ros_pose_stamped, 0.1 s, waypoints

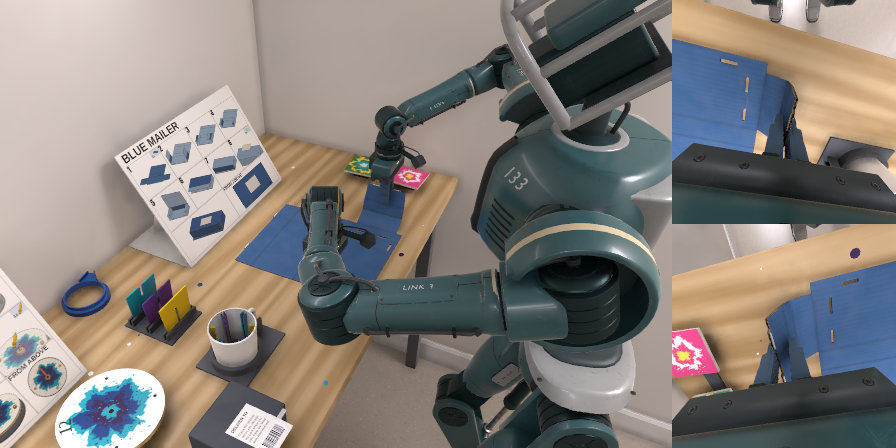R 354 -408 68, 0 1 -100, 22 98 0, 15. L 429 -64 68, 0 0 -100, 22 98 0, 5. Base. Camera 225 749 869, 18 -77 -61, -98 -22 -1
right_pose: {position: {x: 0.3541, y: -0.4081, z: 0.0675}, orientation: {x: -0.111, y: -0.994, z: -0.003, w: 0.002}}
right_gripper: {position: 0.0147}
left_pose: {position: {x: 0.4292, y: -0.0636, z: 0.0681}, orientation: {x: 0.110, y: 0.994, z: -0.002, w: 0.001}}
left_gripper: {position: 0.0046}
base: {forward: 0.0000, left: 0.0000, turn_left: 0.000}

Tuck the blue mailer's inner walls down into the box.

right_pose: {position: {x: 0.3534, y: -0.4089, z: 0.0666}, orientation: {x: -0.111, y: -0.994, z: -0.002, w: -0.002}}
right_gripper: {position: 0.0003}
left_pose: {position: {x: 0.4295, y: -0.0624, z: 0.0670}, orientation: {x: 0.110, y: 0.994, z: -0.001, w: -0.001}}
left_gripper: {position: 0.0003}
base: {forward: 0.0001, left: 0.0001, turn_left: 0.000}
